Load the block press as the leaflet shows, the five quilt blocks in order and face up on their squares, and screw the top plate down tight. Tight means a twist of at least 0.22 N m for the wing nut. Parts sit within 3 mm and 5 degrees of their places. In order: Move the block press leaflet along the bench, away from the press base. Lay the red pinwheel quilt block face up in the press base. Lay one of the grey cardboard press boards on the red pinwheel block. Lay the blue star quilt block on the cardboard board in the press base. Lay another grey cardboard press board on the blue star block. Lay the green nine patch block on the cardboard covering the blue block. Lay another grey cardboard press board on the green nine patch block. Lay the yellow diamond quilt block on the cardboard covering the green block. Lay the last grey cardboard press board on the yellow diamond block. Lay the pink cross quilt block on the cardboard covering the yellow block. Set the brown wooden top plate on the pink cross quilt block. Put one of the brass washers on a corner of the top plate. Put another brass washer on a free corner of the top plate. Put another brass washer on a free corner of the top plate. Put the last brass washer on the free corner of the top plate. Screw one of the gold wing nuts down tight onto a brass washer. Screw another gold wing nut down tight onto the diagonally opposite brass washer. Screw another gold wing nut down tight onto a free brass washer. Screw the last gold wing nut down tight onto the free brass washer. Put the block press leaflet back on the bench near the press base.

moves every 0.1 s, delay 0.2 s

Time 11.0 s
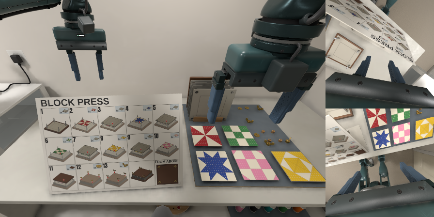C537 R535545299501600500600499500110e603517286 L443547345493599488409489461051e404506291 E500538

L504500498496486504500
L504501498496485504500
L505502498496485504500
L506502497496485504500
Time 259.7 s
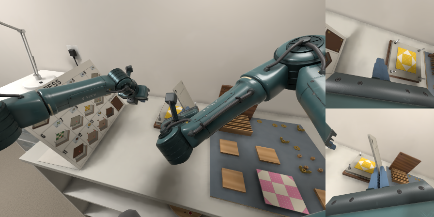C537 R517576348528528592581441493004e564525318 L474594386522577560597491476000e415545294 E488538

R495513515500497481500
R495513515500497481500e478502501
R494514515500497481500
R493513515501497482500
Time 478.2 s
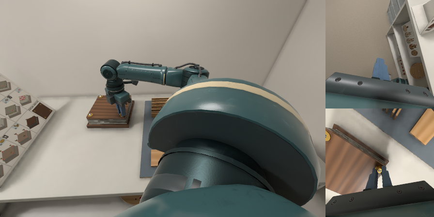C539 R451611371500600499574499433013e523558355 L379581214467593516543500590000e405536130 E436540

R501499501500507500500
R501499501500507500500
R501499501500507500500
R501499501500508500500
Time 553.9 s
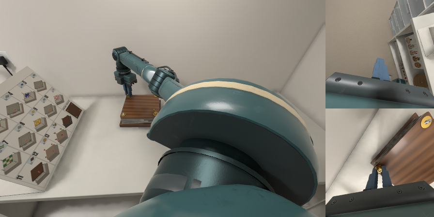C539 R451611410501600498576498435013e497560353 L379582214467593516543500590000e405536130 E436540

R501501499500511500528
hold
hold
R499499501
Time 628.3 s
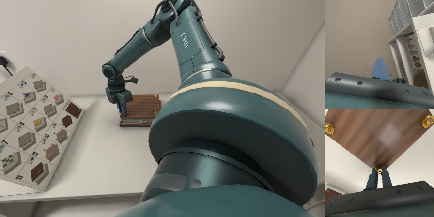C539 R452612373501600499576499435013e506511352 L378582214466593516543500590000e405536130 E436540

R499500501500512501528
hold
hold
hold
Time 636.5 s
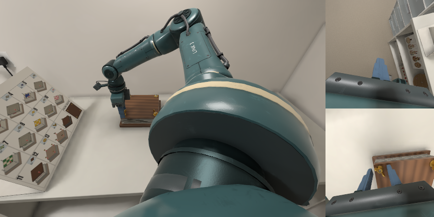C539 R449612374500600501479499598041e514521356 L378582214467593516543500590000e405536130 E436540

hold
hold
R500500500500500500492
hold
R500500500500500500492
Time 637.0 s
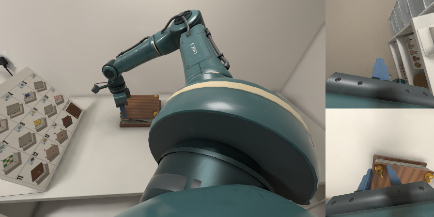C539 R449612374500600501462499592041e514522356 L379582214467593516543500590000e405536130 E436540

hold
R500500500500500500492
hold
R500500500500500500492
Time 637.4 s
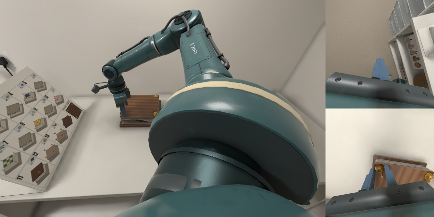C539 R449612374500600501462499592027e514522356 L379582214467593516543500590000e405536130 E436540

hold
R500500501500500500497
hold
R500500500500512500497
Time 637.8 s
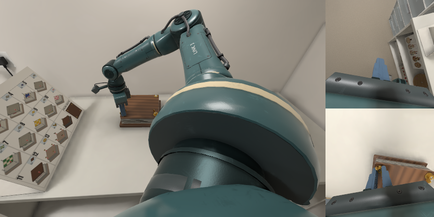C539 R449612374500600501462500592013e514522356 L379582214467593516543500590000e405536130 E436540

R500500500500533500500
R500500500500547500500
R500500500500552500500
R500500500500553500500
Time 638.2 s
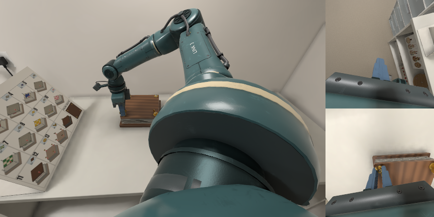C539 R450612374500600500492500600013e514521356 L379582214467593516543500590000e405536130 E436540

R500500500500553500500
R500500500500553500500
R500500500500553500500e492490496
R500500500500553500500
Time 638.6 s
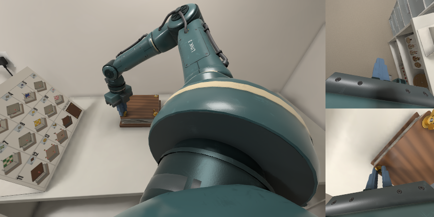C539 R450612374501600500565500576013e513519355 L379582214467593516543500590000e405536130 E436540

R500500500500553500500
R500500500500553500500
R500500500500553500500
R500500500500553500500
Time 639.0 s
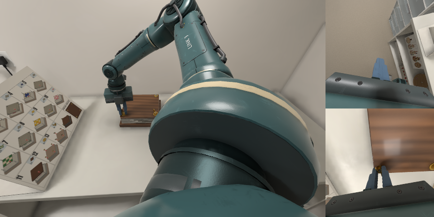C539 R451612374500600500600500508013e510514354 L379581214467593516543500590000e405536130 E436540

R500500500500553500500
R500500500500553500500e487488494
R500500500500553500500
R500499500500541500500
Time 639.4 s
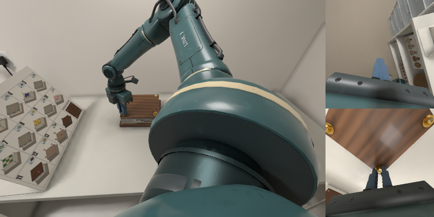C539 R452612373500600499576500435013e506511352 L378581214466593516543500590000e405536130 E436540

R500499500500520500500
R500499500500505500528
hold
hold
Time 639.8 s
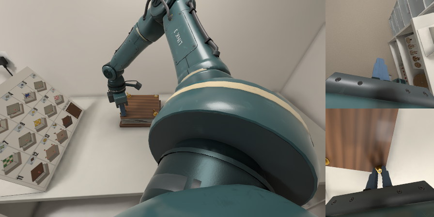C539 R451612372500600499538499408013e502507350 L379582214467593516543500590000e405536130 E436540

hold
hold
hold
R500500500500489500500
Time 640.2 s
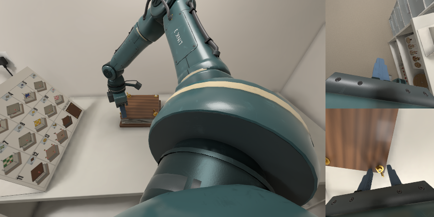C539 R451612372500600499538500408041e502507350 L379582214467593516543500590000e405536130 E436540

R500501500500468500500
R500501500500452500500
R500500500500447500500
R500500500500448500500e508509504
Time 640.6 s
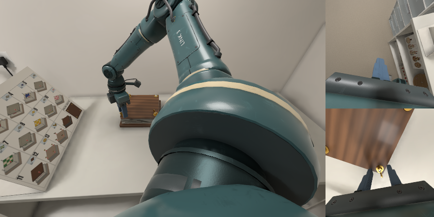C539 R452612373500600499565500424041e504509351 L379582214467593516543500590000e405536130 E436540

R500500500500448500500
R499500500500447500500
R500500500500447500500
R500500500500447500500
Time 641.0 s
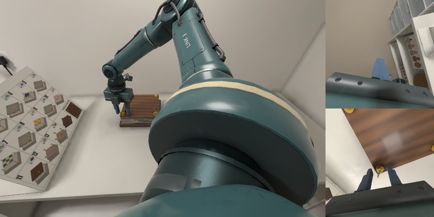C539 R451612374500600499600500492041e508513353 L379582214467593516543500590000e405536130 E436540

R500500500500447500500
R500500501500447500500
R500500501500448500500
R500500500500448500500
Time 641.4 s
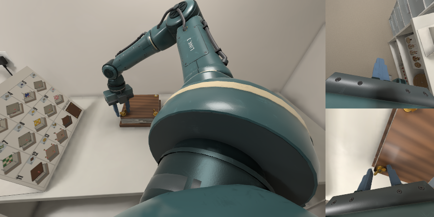C539 R451612374501600500576500565041e512517355 L378581214467593516543500590000e405536130 E436540

R500500500500447500500
R501500500500447500500
R500500500500447500500
R500500500500459500500
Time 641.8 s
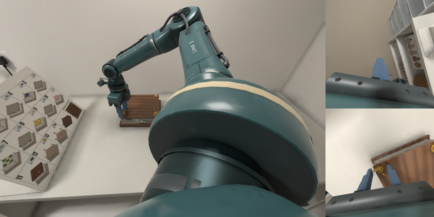C539 R450612374500600500508500600041e514520356 L379582214467593516543500590000e405536130 E436540

R500500500501480500500
hold
R500500500500500500500
hold
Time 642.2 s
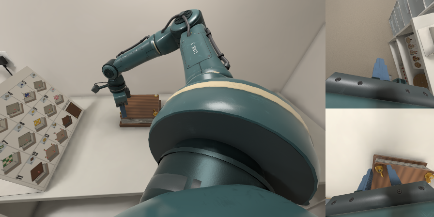C539 R449612374500600501461499592041e515522356 L379582214467593516543500590000e405536130 E436540

hold
R500500500500500500492
hold
R500500500500500500492
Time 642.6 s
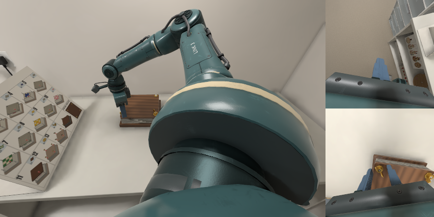C539 R449612374500600501462499592041e515522356 L379582214467593516543500590000e405536130 E436540

R500500500500500500492
R500500500500500500492
R500500500500500500492
R500500500500500500492
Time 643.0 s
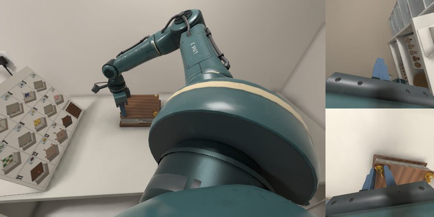C539 R449612374500600501461499592021e515522356 L379581214467593516543500590000e405536130 E436540

R500500500500500500493
hold
hold
R500500500500512500500
R500500500500533500500
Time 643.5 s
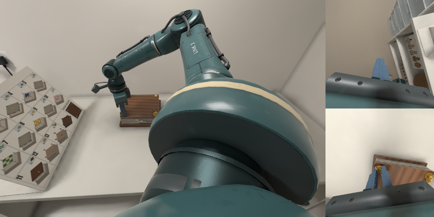C539 R449612374500600501461499592013e515522356 L379582214467593516543500590000e405536130 E436540

R500500501500547500500
R500500501500552500500
R500500501500553500500
R500500501500553500500
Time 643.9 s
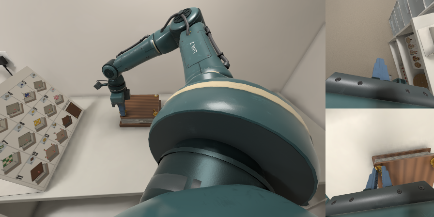C539 R450612374501600500502500600013e514520356 L378581214467593516543500590000e405536130 E436540

R500500501500553500500
R499500501501553500500
R499500502501553500500e491490496
R500500502500553500500
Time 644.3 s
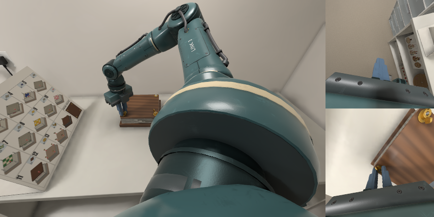C539 R451612374501600500572500570013e512518355 L379582214467593516543500590000e405536130 E436540

R500500502500553500500
R500500501500553500500
R500500501501553500500
R500500501501553500500
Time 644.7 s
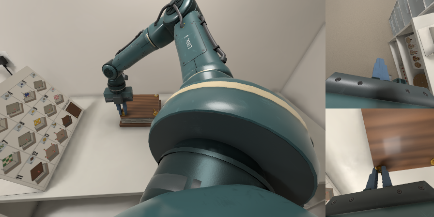C539 R452612374501600499600499498013e509514354 L379581214467593516543500590000e405536130 E436540

R500500501500553500500e487488494
R500500501500553500500
R501500501500541499500
R501500501500520499500
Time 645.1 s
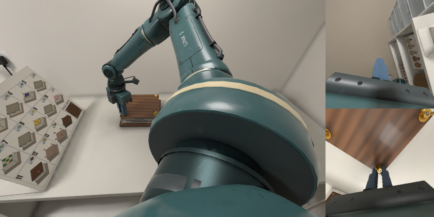C539 R451612373500600499570499428013e505510352 L378581214466593516543500590000e405536130 E436540

R501500501501506500528
hold
hold
hold
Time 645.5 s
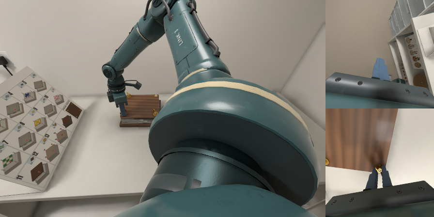C539 R451612372499600499538499407014e503508350 L379582214467593516543500590000e405536130 E436540

hold
hold
R500500500500488500500
R499500500500467500500
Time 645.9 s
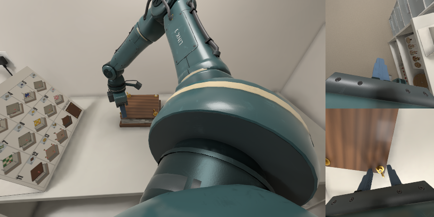C539 R451612373500600500538500407041e503507350 L379582214467593516543500590000e405536130 E436540

R499500500500452500500
R500500500500448500500
R500500500500447500500
R500500500500447499500
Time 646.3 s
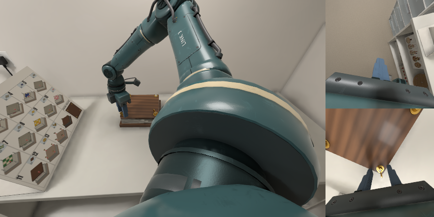C539 R451612373500600499572500431041e506510352 L379582214467593516543500590000e405536130 E436540

R500501500500448499500e505507503
R500501500500448500500
R500500500500447500500
R501500500500447500500
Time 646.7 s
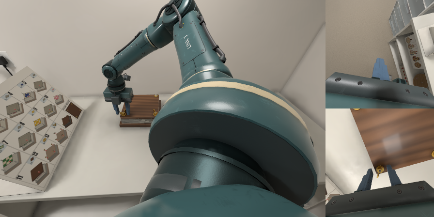C539 R451612374501600500600499502041e509515354 L378582214467593516543500590000e405536130 E436540

R501500500500447500500
R500500500500448500500
R499500499500448500500
R500500500500447500500
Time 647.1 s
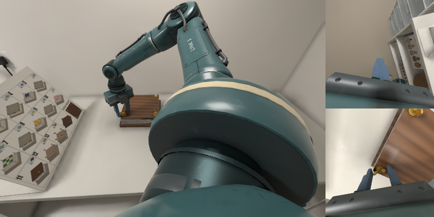C539 R451612374501600500569499572041e512518355 L379582214467593516543500590000e405536130 E436540

R500500500500447500500
R500500500500447500500
R500500500500459500500
R500500500500480499500
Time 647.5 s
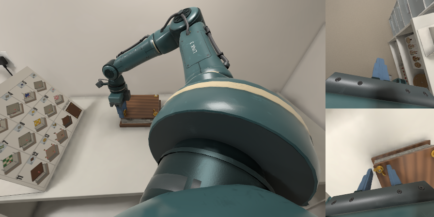C539 R450612374500600501498499600041e514521356 L379582214467593516543500590000e405536130 E436540

hold
hold
hold
R500500500500500501492
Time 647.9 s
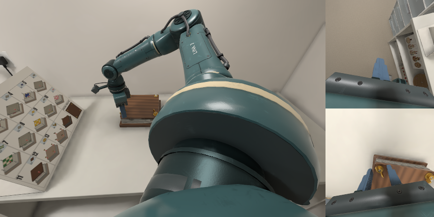C539 R449612374501600501462500592041e514522356 L379582214467593516543500590000e405536130 E436540

hold
R500500500500500500500
R500500500500500500492
hold
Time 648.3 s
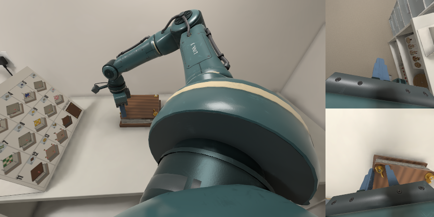C539 R449612374500600501462499592033e515522356 L378582214467593516543500590000e405536130 E436540

R500500500500500500492
hold
R500500500500500500493
hold
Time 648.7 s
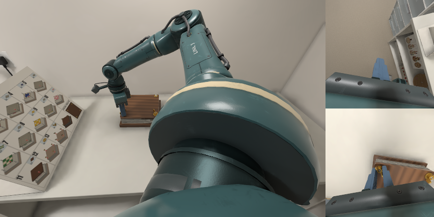C539 R449612374500600501462499592017e515522356 L379582214467593516543500590000e405536130 E436540

hold
R500500500500512500500
R500500500500533500500
R500500500500547500500
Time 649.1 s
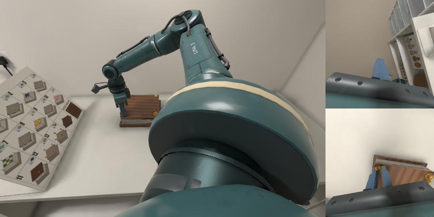C539 R449612374500600501463499593013e515522356 L379582214467593516543500590000e405536130 E436540

R500500500500552500500
R500500500500553500500
R500500500500553500500
R500500500500552500500
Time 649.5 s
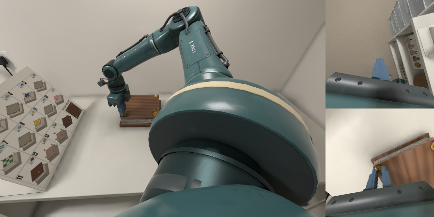C539 R450612374500600501531499595013e513520356 L379582214467593516543500590000e405536130 E436540

R500500500500553500500
R500500500500553500500
R500500500500552500500
R500500500500553500500e492490496
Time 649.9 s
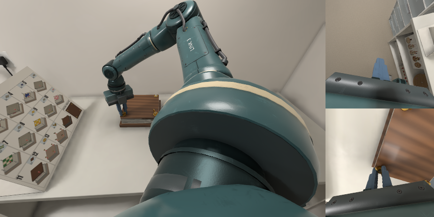C539 R451612374501600500589499545013e512517355 L379582214467593516543500590000e405536130 E436540

R500500499500553500500
R500500499500553500500
R500500499500553500500
R500500499500553500500e489489494
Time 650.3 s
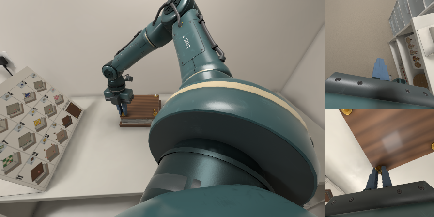C539 R452612373501600500595499469013e508513353 L379582214466593516543500590000e405536130 E436540

R500499500500553500500
R500499500500541500500
R500499500500520500500
R500499500500505500528
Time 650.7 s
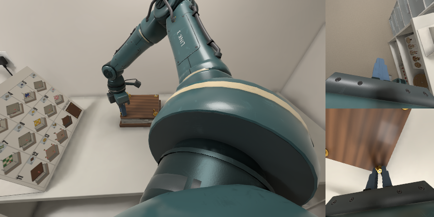C539 R452612372500600499547499412013e504509351 L379582214467593516543500590000e405536130 E436540

hold
hold
hold
R500501500
